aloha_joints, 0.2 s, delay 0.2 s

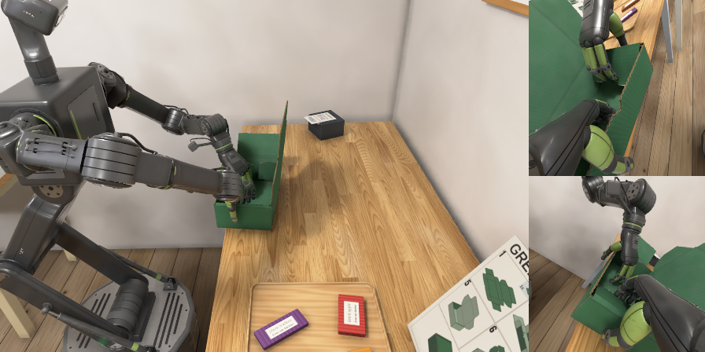R joints 101 29 -134 86 -12 29 93, 497 -66 855, 2 15 -99, 10 98 15, 60, tips 15 10 124, 20 85 125, 4 84 125, -13 85 121, -28 87 110. L joints 39 29 -47 104 45 -78 8, 467 82 823, -9 8 -99, -72 68 12, 74, tips 15 -2 124, 21 -91 126, 4 -91 125, -12 -92 122, -27 -93 108. Torso joints 405. Base. Camera 631 -943 1543, -5 84 -55, 100 3 -5
[0.682, 0.506, -0.828, 1.819, 0.784, -1.365, 0.134, 0.77, 0.015, -0.002, 0.124, 0.021, -0.091, 0.126, 0.004, -0.091, 0.125, -0.012, -0.092, 0.122, -0.027, -0.093, 0.108, 1.761, 0.513, -2.333, 1.493, -0.202, 0.499, 1.615, 0.62, 0.015, 0.010, 0.124, 0.020, 0.085, 0.125, 0.004, 0.084, 0.125, -0.013, 0.085, 0.121, -0.028, 0.087, 0.110, 0.405, 0.000, 0.000, 0.000]

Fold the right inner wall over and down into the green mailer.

[0.695, 0.504, -0.827, 1.818, 0.796, -1.389, 0.137, 0.77, 0.015, -0.003, 0.124, 0.021, -0.090, 0.126, 0.003, -0.092, 0.125, -0.012, -0.092, 0.122, -0.028, -0.092, 0.108, 1.793, 0.497, -2.357, 1.491, -0.232, 0.511, 1.665, 0.49, 0.015, 0.020, 0.124, 0.020, 0.081, 0.125, 0.004, 0.081, 0.125, -0.013, 0.078, 0.121, -0.028, 0.080, 0.110, 0.397, 0.000, 0.000, 0.000]
